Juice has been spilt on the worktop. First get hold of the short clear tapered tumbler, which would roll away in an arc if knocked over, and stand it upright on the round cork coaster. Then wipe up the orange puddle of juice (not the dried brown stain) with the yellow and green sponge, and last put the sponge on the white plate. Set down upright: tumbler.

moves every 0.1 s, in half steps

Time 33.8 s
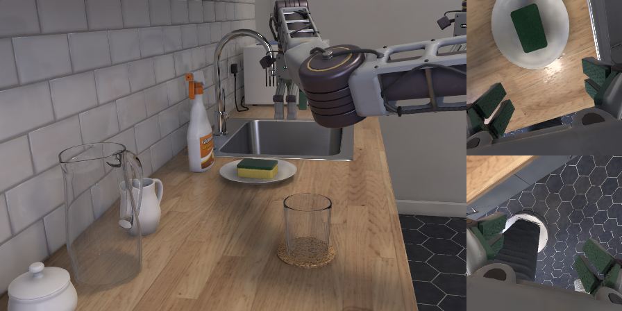C517 R640537523500600500586500551112e737501537 L535555527500600500534500594112e542524430

hold
hold
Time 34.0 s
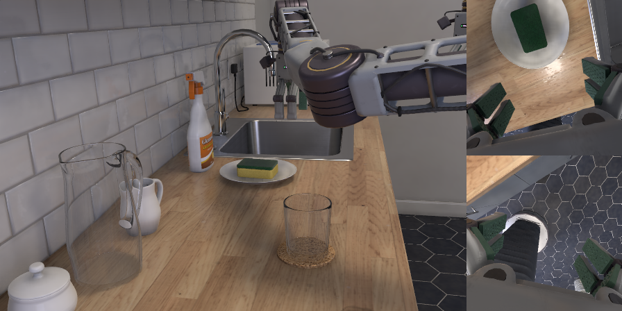C517 R640537523500600500586500551112e737501537 L535555527500600500534500594112e542524430

hold
hold
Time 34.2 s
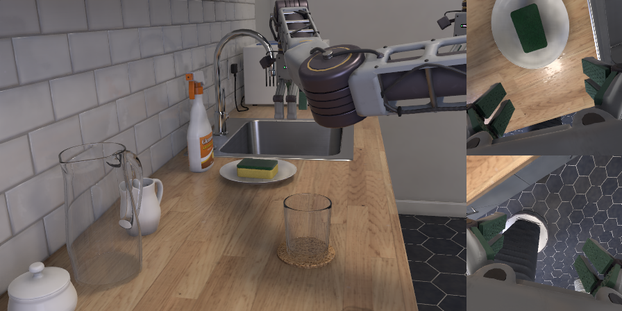C517 R640537523500600500586500551112e737501537 L535555527500600500534500594112e542524430

hold
hold
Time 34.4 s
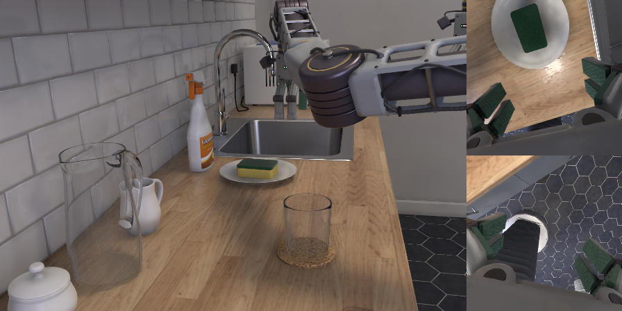C517 R640537523500600500586500551112e737501537 L535555527500600500534500594112e542524430

hold
hold
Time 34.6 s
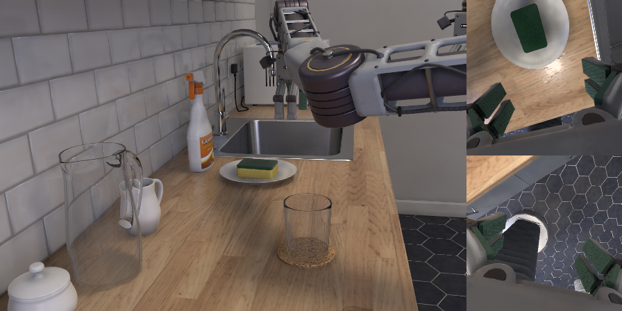C517 R640537523500600500586500551112e737501537 L535555527500600500534500594112e542524430

hold
hold
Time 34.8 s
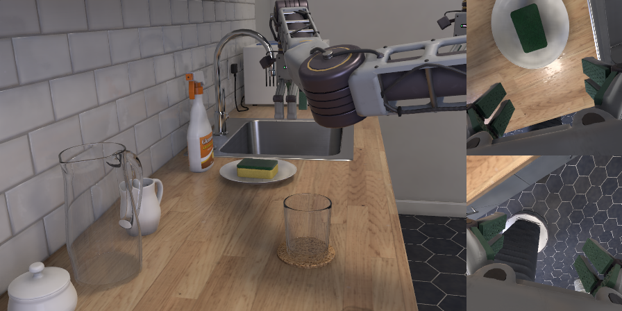C517 R640537523500600500586500551112e737501537 L535555527500600500534500594112e542524430

done
